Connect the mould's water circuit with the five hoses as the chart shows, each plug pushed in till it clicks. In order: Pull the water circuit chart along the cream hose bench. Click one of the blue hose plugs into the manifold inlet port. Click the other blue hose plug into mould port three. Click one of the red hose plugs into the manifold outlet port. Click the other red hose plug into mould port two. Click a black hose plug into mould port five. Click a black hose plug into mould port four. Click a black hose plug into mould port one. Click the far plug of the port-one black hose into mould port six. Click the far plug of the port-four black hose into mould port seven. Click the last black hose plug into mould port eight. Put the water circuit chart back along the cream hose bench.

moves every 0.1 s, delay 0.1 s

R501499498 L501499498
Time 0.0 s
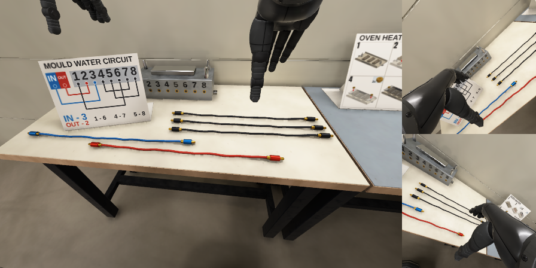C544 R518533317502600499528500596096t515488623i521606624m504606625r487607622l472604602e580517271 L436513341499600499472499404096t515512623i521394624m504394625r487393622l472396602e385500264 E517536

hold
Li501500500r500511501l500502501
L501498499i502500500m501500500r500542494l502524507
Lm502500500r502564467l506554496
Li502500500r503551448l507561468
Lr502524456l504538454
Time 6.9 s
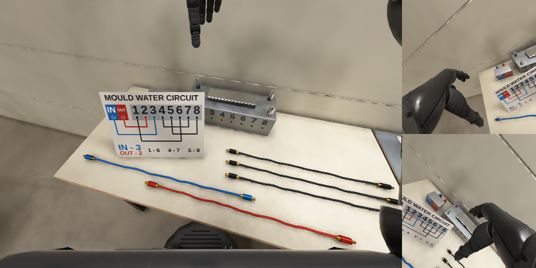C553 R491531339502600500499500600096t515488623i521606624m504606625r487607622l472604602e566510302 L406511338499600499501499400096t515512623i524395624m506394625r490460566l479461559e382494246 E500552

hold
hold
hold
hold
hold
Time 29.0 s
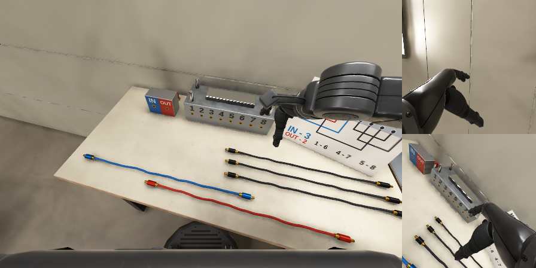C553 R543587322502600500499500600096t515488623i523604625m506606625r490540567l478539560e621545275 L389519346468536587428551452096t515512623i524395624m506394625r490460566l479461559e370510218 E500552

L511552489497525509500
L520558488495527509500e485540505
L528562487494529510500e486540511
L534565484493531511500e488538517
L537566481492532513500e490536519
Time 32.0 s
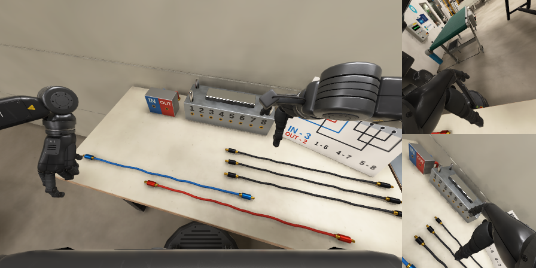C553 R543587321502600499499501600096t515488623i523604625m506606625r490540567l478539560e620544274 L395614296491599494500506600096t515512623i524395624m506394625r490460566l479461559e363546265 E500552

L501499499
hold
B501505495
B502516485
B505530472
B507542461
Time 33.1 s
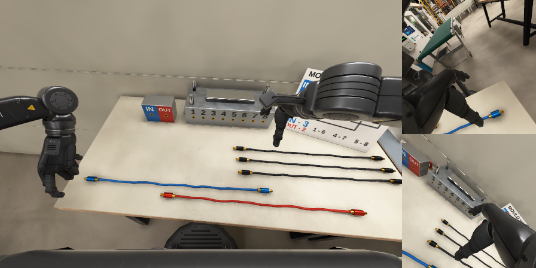C553 R544587322502600500499500600096t515488623i523604625m506606625r490540567l478539560e624544276 L395614296491599494500506600096t515512623i524395624m506394625r490460566l479461559e366546262 E500552

B504523478
B502509491
hold
hold
hold
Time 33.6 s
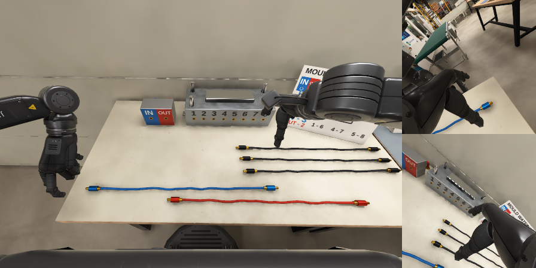C553 R544587321502600499499501600096t515488623i523604625m506606625r490540567l478539560e621545273 L396614296491599494500506600096t515512623i524395624m506394625r490460566l479461559e363545265 E500552

hold
L496501500
hold
hold
hold
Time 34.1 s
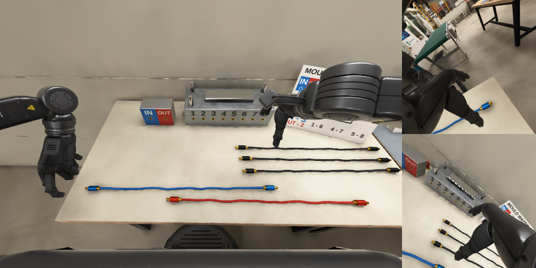C553 R543587321502600499499501600096t515488623i523604625m506606625r490540567l478539560e621544274 L395614296491599494499506600096t515512623i524395624m506394625r490460566l479461559e363546265 E500552

hold
hold
L502507500t500496501i500507501m500504500
L504517500t500493501i500511501m500508500
L508529500t500489501i500514501m500512500
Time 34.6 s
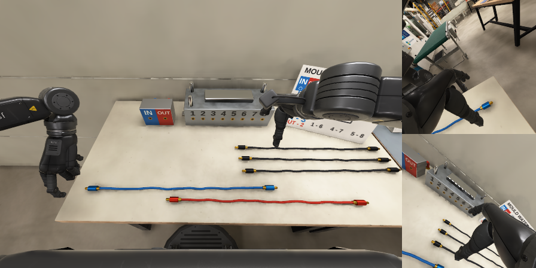C553 R543587322502600500499500600096t515488623i523604625m506606625r490540567l478539560e620544274 L395616296491599494500506600096t515510624i524399625m506396625r490460566l479461559e363546265 E500552

L511536500t500487500i500512500m500512500
L511533500t500488500i500511500m500512500
L508524500t500488500i500511500m500512500
L504512500t500486500i500511500m500512500
Lt500487500i500512500m500512500
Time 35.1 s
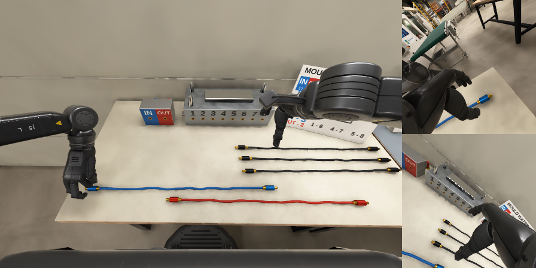C553 R543587321502600499499501600096t515488623i523604625m506606625r490540567l478539560e620544274 L399631296491599494499506600060t515492624i524418626m506415625r490460566l479461559e366550271 E500552

Lt500489500i500507500m500512500
Lt500491500i500506500m500505500
Lt500498500m500505500
Lt500497500
Lt500498499i500503499m500503499
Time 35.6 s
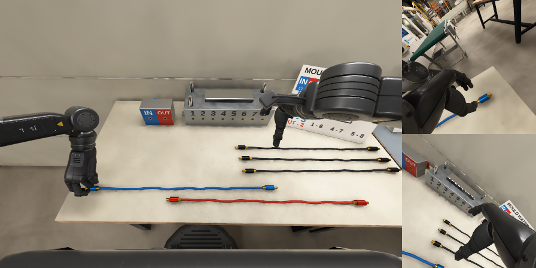C553 R543587322502600499499501600096t515488623i523604625m506606625r490540567l478539560e621544274 L399631296491599494499506600035t515478624i524429626m506428625r490460566l479461559e366551272 E500552

L501498499t501488497i499507498m500506498r500500497l500499498
Lt500499500i500501500m500501500r500500499l500499500
Lt500493499i499503500m500503500r500500498l500500499
Lt499505502i500496501m501498501r500500501l500500501
Ll500500501
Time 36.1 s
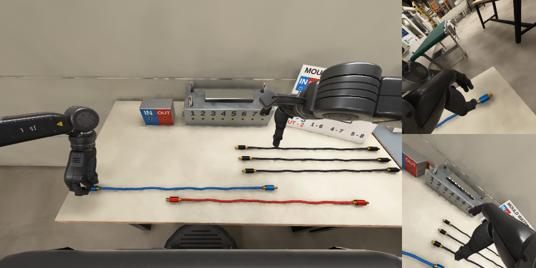C553 R543587322502600499499501600096t515488623i523604625m506606625r490540567l478539560e620544274 L400631296491599494499506600023t515471623i523434625m506432625r490460565l479461558e366551272 E500552

hold
hold
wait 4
L497508500t500499500i500501500m500501500
L494517501t500498500i500503500m500502500
L492524501t501494499i500502500
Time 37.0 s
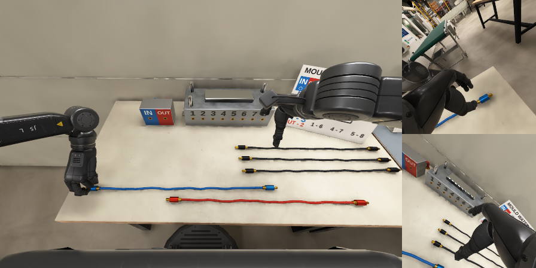C553 R543587322502600499499501600096t515488623i523604625m506606625r490540567l478539560e620544274 L399632296491599494499506600030t515476625i523430625m507431625r490460566l478461559e366551272 E500552

L492525501t501488497i500504499m499504499r500500498l501500498e504506507
L494522501t500499500i500501500m500501500r500500501l501500500
L497516500r500500501l500500501
L499512499m500499501
L500509499t500503500
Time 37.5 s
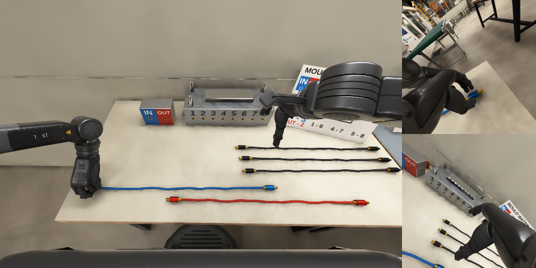C553 R543587321502600499499501600096t515488623i523604625m506606625r490540567l478539560e621544274 L396643296491599494499506600022t515470624i523434625m506434625r490460566l479461559e368554275 E500552

L501506500
hold
hold
L500502499t499498501i500505500m500505500
hold
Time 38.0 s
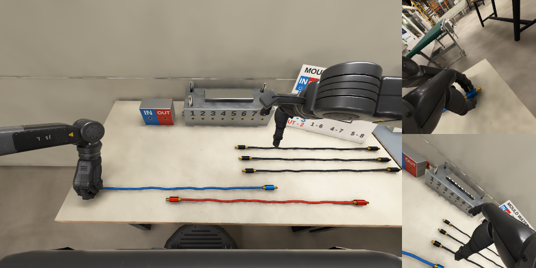C553 R543587322502600500499500600096t515488623i523604625m506606625r490540567l478539560e620544274 L396645297491599494499506600023t516471624i523433625m506433626r490460566l478461560e368555276 E500552

Li500505500m500506500
Lt499497500i500505500m500505500
Lt499500500i500501500m500501500
Lt500484495i499507497m500507496r500500498l501500498
Lt502469487i498514494m499514492r500500497
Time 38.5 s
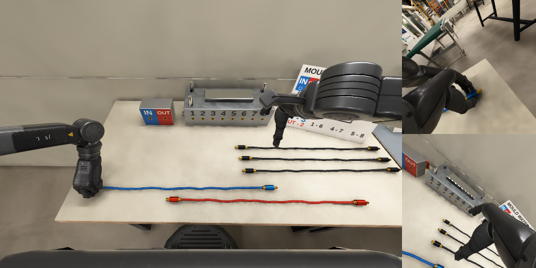C553 R543587322502600499499501600096t515488623i523604625m506606625r490540567l478539560e620544274 L396645297491599495499505600016t516470624i524439626m506439626r490460566l478461560e368555275 E500552

Lt504460480i497518492m499518490l501500497
Lt504461480i497518492r500500497
L500501497t505461480i497519492m499519491r500500497l501500497
L499498497r500500497
L499494498t504463482i496518493m496518491r500500497l500500498
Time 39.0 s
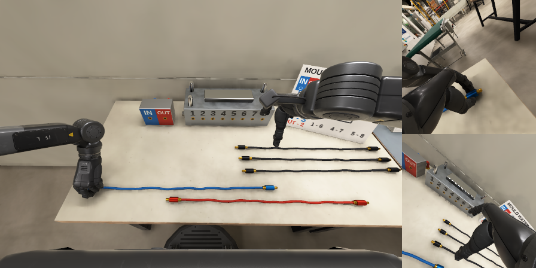C553 R543587321502600499499501600096t515488623i523604625m506606625r490540567l478539560e620544274 L396645297491599495499505600012t516467624i525441625m511440625r490460562l479461556e368555275 E500552

L500489499t503467485i496515494m494516492r500500497l500500498
L501483500t503471487i497513495m495515493l500500498
L502479500t503474489m498513494r500499497l500499498
L503477500t503475490i498512495m500512494l500499498
L503481500t503476491m499511495
